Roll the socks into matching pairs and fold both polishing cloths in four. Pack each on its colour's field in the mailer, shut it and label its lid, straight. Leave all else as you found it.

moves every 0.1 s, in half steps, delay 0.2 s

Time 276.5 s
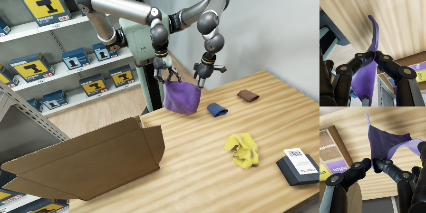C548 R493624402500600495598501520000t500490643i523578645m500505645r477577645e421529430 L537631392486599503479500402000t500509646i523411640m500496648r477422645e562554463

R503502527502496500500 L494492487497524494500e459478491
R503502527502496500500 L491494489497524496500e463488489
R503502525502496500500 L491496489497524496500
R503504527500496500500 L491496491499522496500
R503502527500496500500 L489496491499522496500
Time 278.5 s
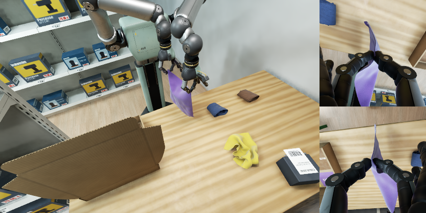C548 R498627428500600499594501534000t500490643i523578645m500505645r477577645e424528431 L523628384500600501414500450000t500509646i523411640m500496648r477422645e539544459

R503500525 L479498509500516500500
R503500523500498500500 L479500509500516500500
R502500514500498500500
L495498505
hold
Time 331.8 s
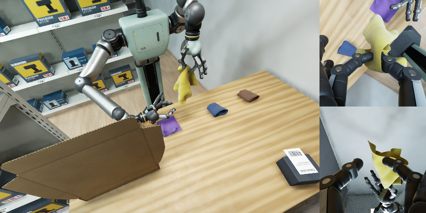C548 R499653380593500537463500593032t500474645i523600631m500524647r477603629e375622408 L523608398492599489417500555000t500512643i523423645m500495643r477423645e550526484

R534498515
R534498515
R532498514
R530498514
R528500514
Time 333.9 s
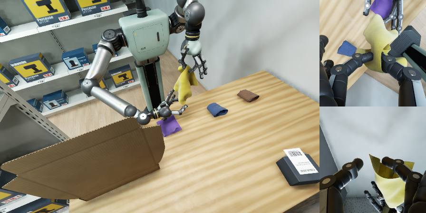C548 R515654385593500537463500593030t500475645i523600632m500522646r477603629e385624405 L523608398492599489417500555000t500512643i523423645m500495643r477423645e550526484

Rt500504499i500502498m500495499r500498502
Rt500500501i500503497m500500501r500499500
Rt500503501m500497501r500501499
R499500504t500501501i500504496m500502501
Rt500503499i500503497m500495498
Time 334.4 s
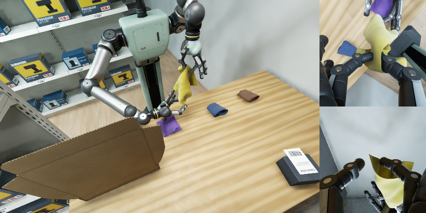C548 R514654385593500536464500593023t500478644i523598633m500518646r477600631e385624405 L523608398492599489417500555000t500512643i523423645m500495643r477423645e550526484

Rt500501500i500504496m500499500
Rt500502499m500497499
Rt500506498i500503497m500493498r500500499
Rt500510497i500499500m500487495r500497503
Rt500500501i500505496m500501501r500503498
Rt500500502m500503503
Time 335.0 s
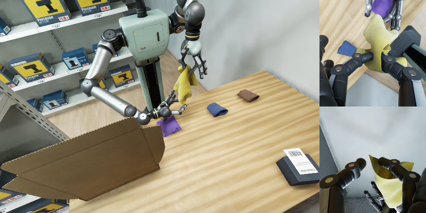C548 R514654385593500536464500593017t500480644i523598633m500515645r477600632e385624405 L523608398492599489417500555000t500512643i523423645m500495643r477423645e550526484

Rt500498501m500504502r500504496
Rt500504499i500502498m500494498r500500499
Rt500502500i500502498m500499500r500502498
Rt500501500
Rt500503499i500502498m500497499r500503497
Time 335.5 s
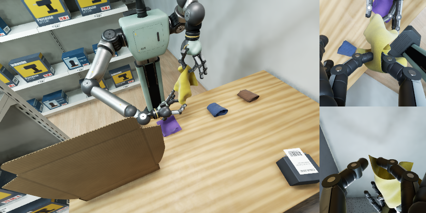C548 R514654385593500536464500593011t500484644i523601631m500512645r477599632e385624405 L523608398492599489417500555000t500512643i523423645m500495643r477423645e550526484

Rt500501501i500503497m500501501r500504496
Rt500502500m500497499r500503497
Rt500499501m500502502r500505496
Rt500501500m500499500
Rt500504499i500502498m500495498r500503498
Rt500502500i500504496m500499500r500503497
Rt500502499i500503497m500497499r500501499
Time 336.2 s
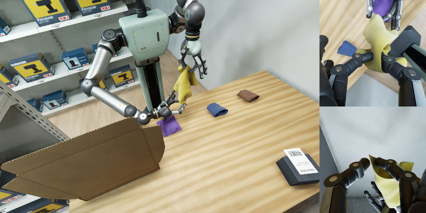C548 R514654385593500536464500593007t500486645i523599633m500511646r477600632e385624405 L523608398492599489417500555000t500512643i523423645m500495643r477423645e550526484

Rt500499501i500505496m500503502r500502498
Rt500503501m500498501
hold
Rt500504500m500496500
Rt500505500m500495500
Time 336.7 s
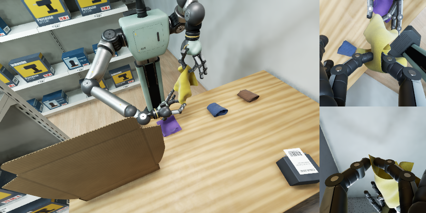C548 R514654385593500536464500593003t500488645i523600632m500509646r477602629e385624405 L523608398492599489417500555000t500512643i523423645m500495643r477423645e550526484

Rt500506500
Rm500494499
Rt500503499m500496498
Rt500507497i500500499m500488495r500498502
Rt500511494i500497503m500482491r500494505
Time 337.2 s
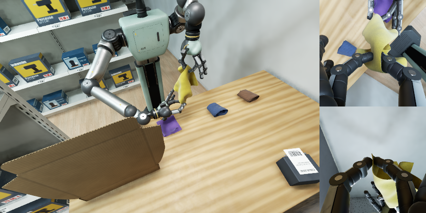C548 R514654385593500536464500593000t500492646i523601630m500508648r477603629e385624405 L523608398492599489417500555000t500512643i523423645m500495643r477423645e550526484

Rt500514494i500494505m500479490
Ri500493506r500494505
Rt500513494i500493505r500494505
Ri500494504r500494505
Ri500496503r500493505
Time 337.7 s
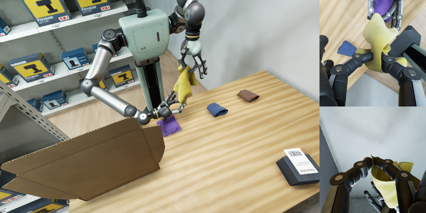C548 R514654385593500536464500593000t500492646i523595636m500507648r477597634e385624405 L523608398492599489417500555000t500512643i523423645m500495643r477423645e550526484

Rr500494504
hold
Ri500501499r500496502
R496490501497500504500r500496502 L508504503500494502500
R490478501497500508500r500496502 L518514502500488502500
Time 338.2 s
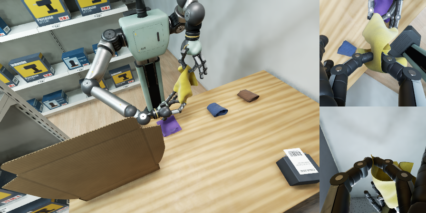C548 R514654385593500536464500593000t500492646i523589640m500507648r477589640e385624405 L523608398492599489417500555000t500512643i523423645m500495643r477423645e550526484

R488470502497500510500i500498501r500495502 L524522505499484504500
R486468502494500511500i500496502r500495502 L526524505499482506500
R486464502494500511500r500495502 L527526508499480506500
R484462500494500513500i500496502r500496502 L528526506499478506500
R486462500494500515500i500496502 L528526506501476506500
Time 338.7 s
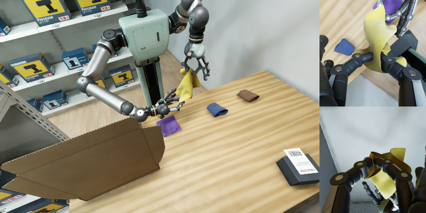C548 R511648384593509536464500593000t500492646i523586642m500507648r477581643e380616404 L529613398490599488410497544000t500512643i523423645m500495643r477423645e558530484

R488462502494500515500i500496502 L528526506501476506500
R489462505494498515500i500496502 L528524506499474508500e543534496
R490462503494498515500 L526520505499474508500e545538498
R494464501494500515500i500498501 L525518507501474508500
R496464503494500515500 L521516509501474508500
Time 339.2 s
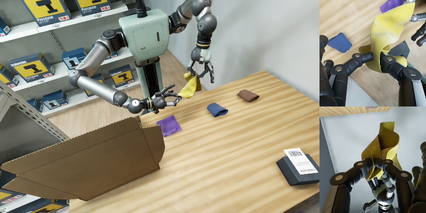C548 R508639384591522535464500593000t500492646i523581644m500507648r477578645e376606404 L535620399487598486403491524000t500512643i523423645m500495643r477423645e566535485

R497464504494500515500i500498500 L515512510501474508500t500495498i500495498m500506498r500495498
R499468504494500515500 L515510510501476506500t500499500i500488494m500499501r500487493
R499470504494498513500i500499500e511456493 L515510508501476506500t500506501i500483490m500489503r500479487
R499472504494498513500 L513510506501476508500t500503501i500481488m500491503
R499474504494500513500 L511508506501478508500t500506501i500484489m500489502r500488491
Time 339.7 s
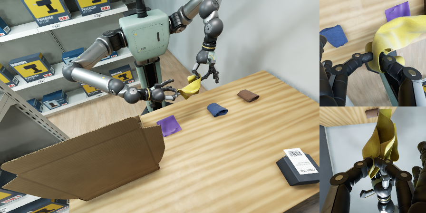C548 R507630384586538534464500593000t500492646i523578645m500507648r477578645e377593403 L541624401484597483401483498001t500513644i523416642m500494644r477415642e575542487

R501476504494500513500 L507506507501480506500t500502501m500496501r500492494
R502478502494500511500 L505504507501482504500t500505500m500495500
R502480502497500510500 L505502505501484504500t500502500m500499500
R501484504497500508500 L505500505505486505500t500505500m500496500
R501484506497500508500 L507496507512486504500t500502500m500499500
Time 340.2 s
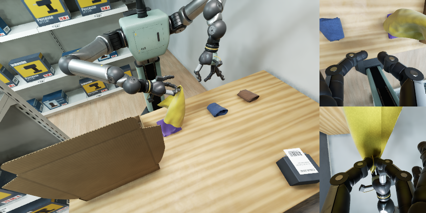C548 R507624384582548532464500593000t500492646i523578645m500507648r477578645e379586403 L543627401481596481405478480016t500517645i523397629m500484647r477398629e579545489

R501484506497500508500 L507494507516486504500t500505500m500496500
R499484504497500508500 L509496509518484504500t500501500m500499500
R501484504497500508500 L509496509520484503500t500504500m500495500
R501482504497500510500 L511496509520482503500t500501500m500498500
R503482504495500509500 L511496509520482503500t500504500m500495500
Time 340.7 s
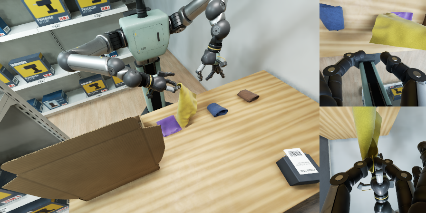C548 R507620385578555530464500593000t500492646i523578645m500506648r477578645e382580403 L546626403480597490410478462025t500522645i523397629m500480647r477397629e576545485

R503482506495500509500 L513496510522482505500t500501500m500499500
R503482506497500510500 L513496510524480505500t500505500m500496500
R503482504496500512500 L513498510524478505500t500502500m500499500
R505480505494500511500 L515500510526478503500t500505500m500496500
R505480505494500511500 L515500510526478503500t500501500m500499500
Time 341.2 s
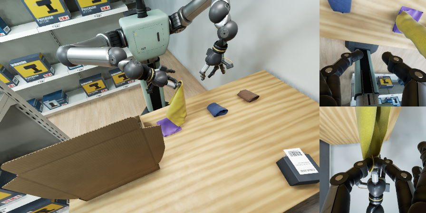C548 R508616386573562529464500593000t500492646i523578645m500506648r477578645e385574403 L549625405477597505418483445031t500525645i523397629m500476647r477397629e571545479

R505480505494500511500 L515500510526478505500t500504500m500496500e450502453
R505480507494500511500 L519500511526476505500t500501500m500499500e442508446
R505482507496500512500 L521498511521474507500t500504500m500496500e458526448
R505484507496500512500 L517500512513474510500t500507500m500493500e492532469
R507486507494500513500 L521504513508472515500t500510500m500490500e519526492
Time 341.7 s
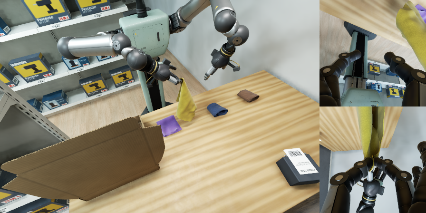C548 R509611386565572525464500593000t500492646i523578645m500506648r477578645e393564404 L554625408468592523435497424039t500529645i523397629m500472647r477397629e559547466

R509484507494500513500 L524506515506468519500e539522509
R509484507494500513500 L524508515504466519500e557524526
R507488507494500511500 L522510515504468517500e566528539
R505486507494500511500 L518514514502468516500e571534544
R503488504494500511500 L517514512502468516500e568540547
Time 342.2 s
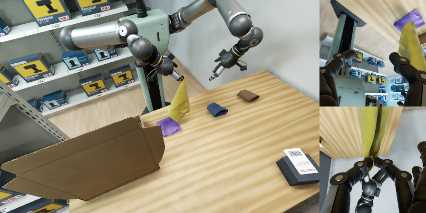C548 R511608387557579523464500593000t500492646i523578645m500506648r477578645e400557406 L559626410451585519457495410057t500538645i523397629m500463647r477397629e569552469

R506490503494500511500 L519516513502468518500e564544549
R507490505496500512500 L519516511502470516500e558546550
R505490505496500512500 L519518513502470516500e555546556
R505490507494500511500 L517518512502470516500
R505490507494500511500 L515518512502472514500
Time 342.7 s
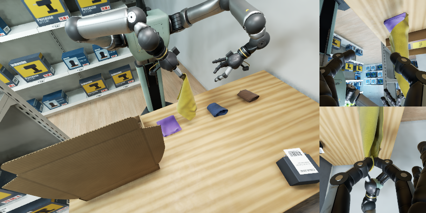C548 R513605388547586519464500593000t500492646i523578645m500506648r477578645e410549410 L565631412434575502490493401059t500539645i523397629m500462647r477397629e591565487

R505492505497500510500 L515518512500472514500
R503494504497500510500 L515518510500474514500
R504494503495500509500 L517518510502474512500
R504494503495500507500 L513516510500476512500
R503494504497500508500 L513516512500478512500
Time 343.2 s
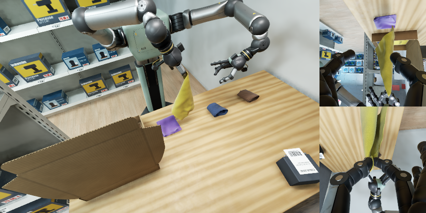C548 R515604389538591515463500593000t500492646i523578645m500506647r477578645e419544415 L570636414426565485516496401059t500539645i523397629m500462647r477397629e601579502

R501496504497502508500 L511514509501480510500
R501496504497502508500 L509514507501480510500
L505508505501488506500
L502500502500496502500
hold
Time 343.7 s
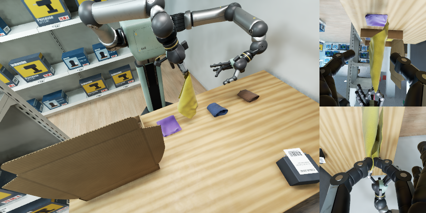C548 R517603389532594512464500593000t500492646i523578645m500506647r477578645e425541418 L574641416424558471536500407059t500539645i523397629m500462647r477397629e605587513

L494498501
hold
hold
hold
L496498501
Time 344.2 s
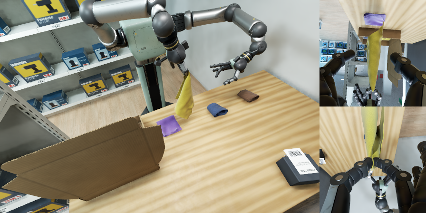C548 R516603389532594512464500593000t500492646i523578645m500506647r477578645e425541418 L574641416424557470536500407059t500539645i523397629m500462647r477397629e605588513

R494500501 L492498499
hold
hold
hold
R497498504
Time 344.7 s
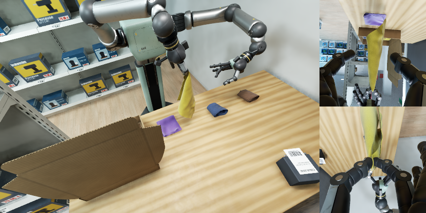C548 R516603389532594512464500593000t500492646i523578645m500506647r477578645e425541418 L574641416424557470536500407059t500539645i523397629m500462647r477397629e605588513

hold
hold
hold
hold
hold
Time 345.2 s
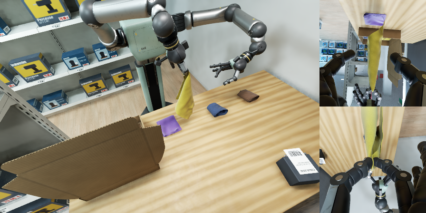C548 R516603389532594512464500593000t500492646i523578645m500506647r477578645e425541418 L574641416424557470536500407059t500539645i523397629m500462647r477397629e605588513

hold
hold
hold
hold
hold
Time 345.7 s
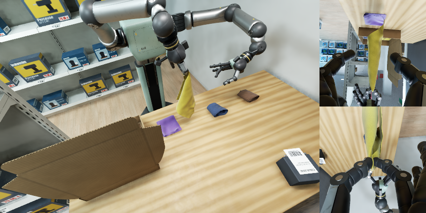C548 R516603389532594512464500593000t500492646i523578645m500506647r477578645e424541418 L574641416424557470536500407059t500539645i523397629m500462647r477397629e605588513

hold
hold
hold
hold
hold
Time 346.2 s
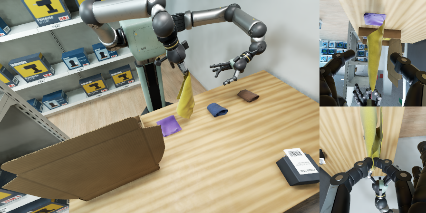C548 R516603389532594512464500593000t500492646i523578645m500506647r477578645e424541418 L574641416424557470536500407059t500539645i523397629m500462647r477397629e605588513

hold
hold
hold
hold
hold
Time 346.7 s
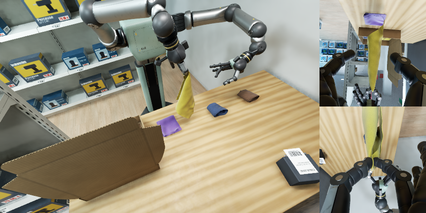C548 R516603389532594512464500593000t500492646i523578645m500506647r477578645e424541418 L574641416424557470536500407059t500539645i523397629m500462647r477397629e605588513

hold
hold
hold
hold
hold
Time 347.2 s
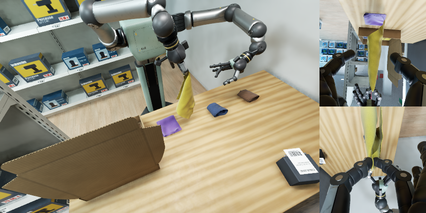C548 R516603389532594512464500593000t500492646i523578645m500506647r477578645e424541418 L574641416424557470536500407059t500539645i523397629m500462647r477397629e605588513

hold
hold
hold
hold
hold
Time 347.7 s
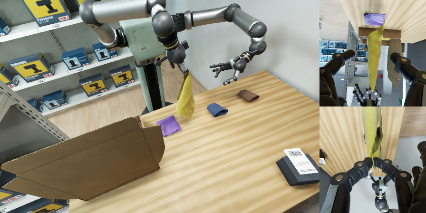C548 R516603389532594512464500593000t500492646i523578645m500506647r477578645e424541418 L574641416424557470536500407059t500539645i523397629m500462647r477397629e605588513

hold
hold
hold
hold
hold
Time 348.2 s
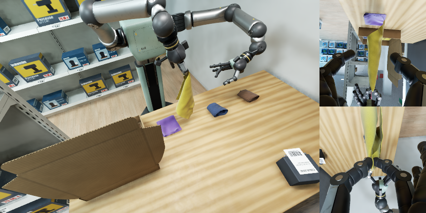C548 R516603389532594512464500593000t500492646i523578645m500506647r477578645e424541418 L574641416424557470536500407059t500539645i523397629m500462647r477397629e605588513

hold
hold
hold
hold
hold
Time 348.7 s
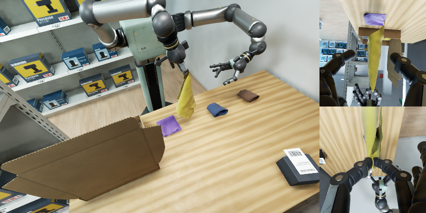C548 R516603389532594512464500593000t500492646i523578645m500506647r477578645e424541418 L574641416424557470536500407059t500539645i523397629m500462647r477397629e605588513

hold
hold
hold
hold
hold
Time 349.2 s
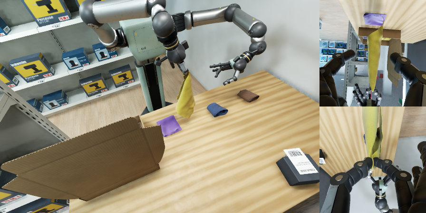C548 R516603389532594512464500593000t500492646i523578645m500506647r477578645e424541418 L574641416424557470536500407059t500539645i523397629m500462647r477397629e605588513

hold
hold
hold
hold
R496498501500506500500
R496498503500514500500
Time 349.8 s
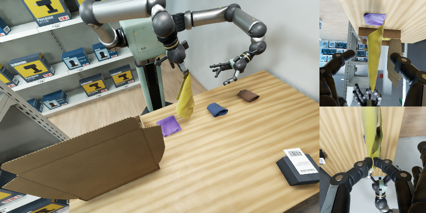C548 R516603389532594512464500593000t500492646i523578645m500506647r477578645e424541418 L574641416424557470536500407059t500539645i523397629m500462647r477397629e605588513

R496498503500518500500
R494498503500520500500
R494498503500522500500
R496498503500522500500
R496500501500522500500
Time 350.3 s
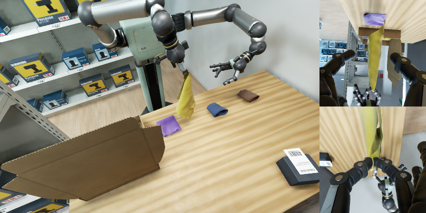C548 R516603389532594508476500597000t500492646i523578645m500506647r477578645e422542417 L574641416424557470536500407059t500539645i523397629m500462647r477397629e605588513

R498498502500522500500
R496498501500524500500
R496500503500524500500
R496500503500524498500
R496498503498524500500
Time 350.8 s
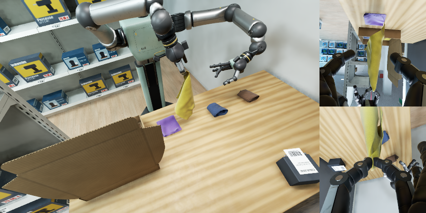C548 R516603389533594500500500600000t500492646i523578645m500506647r477578645e420543416 L574641416424557470536500407059t500539645i523397629m500462647r477397629e605588513

R496498501498526500500
R496498503500526500500
R496498503500526500500
R496498501500528500500e507488511
R496498503500528500500e506482517
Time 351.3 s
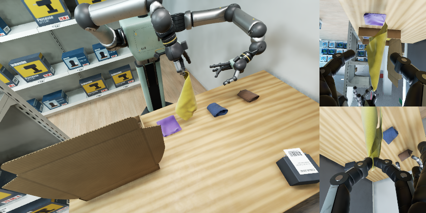C548 R516603389533594492523500597000t500493646i523578645m500506647r477578645e420543416 L574641416424557470536500407059t500539645i523397629m500462647r477397629e605588513

R497498504500526500500
R497498504500526500500
R498498502500528500500
R496498501500528500500e513488512
R496498501500528498500e512480520
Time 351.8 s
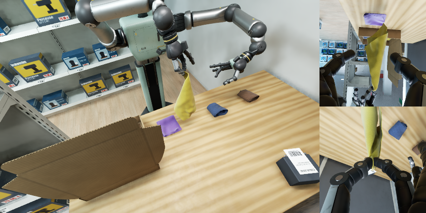C548 R516603390530594485545500589000t500493646i523578645m500506647r477578645e421540418 L574641416424557470536500407059t500539645i523397629m500462647r477397629e605588513

R496498503498528500500
R496498501498526500500
R498498502500526500500e519490513
R496500501500528500500e520484519
R496498501500526500500
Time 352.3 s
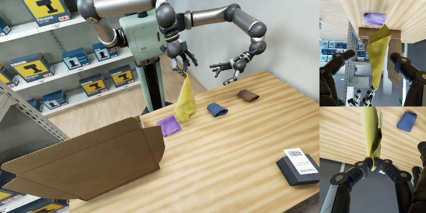C548 R515603389525594477567500574000t500493645i523578645m500506648r477578645e424537422 L574641416424557470536500407059t500539645i523397629m500462647r477397629e605588513

R498498502500526500500e522490519
R498498502500526500500e523486525
R496498501500526500500
R496498501500524500500
R496500501500524500500e524494517
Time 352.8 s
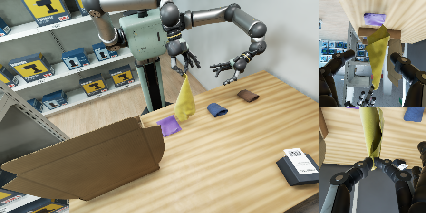C548 R515603389518594472584500555000t500493645i523578645m500506648r477578645e428533427 L574641416424557470536500407059t500539645i523397629m500462647r477397629e605588513

R496500501500524500500e523488525
R496498501498524500500
R498498502498522500500
R498498500500522498500e524498515
R498498500500520498500e525492523
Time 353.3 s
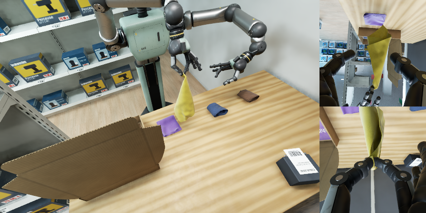C548 R515603389511594468594501534000t500493645i523578645m500506648r477578645e434531432 L574641416424557470536500407059t500539645i523397629m500462647r477397629e605588513

R496496501500520500500
R497498504500518500500
R498500502500516500500
R496500501500510500500
hold
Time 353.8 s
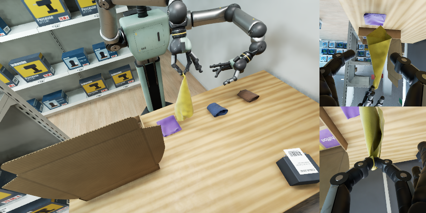C548 R515603389505594467599500514000t500493645i523578645m500506648r477578645e440530436 L574641416424557470536500407059t500539645i523397629m500462647r477397629e605588513

hold
hold
hold
R496498499
hold
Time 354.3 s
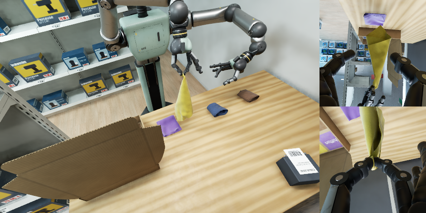C548 R515603389504594466599500511000t500493645i523578645m500506648r477578645e440530436 L574641416424557470536500407059t500539645i523397629m500462647r477397629e605588513

R496498499
hold
hold
hold
hold
